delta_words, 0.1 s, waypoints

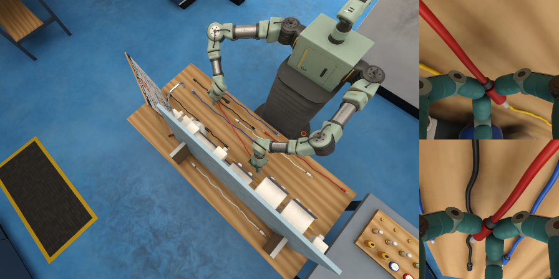R -35 1256 732, -16 96 24, -92 -5 -39, 9, tips 0 -16 133, 8 8 131, -5 9 130. L 225 1254 248, 9 95 -29, 87 7 49, 9, tips 0 14 133, 10 -8 131, -3 -10 129. Base. Camera 1301, -5 94 33, 100 5 0

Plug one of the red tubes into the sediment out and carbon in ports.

R right 3 up 2 near 3 tipaway 0 close 9t500515490i486489487m509489489 L right 4 near 4 tipaway 0 close 9t500485490i486510487m508512490 B501583500
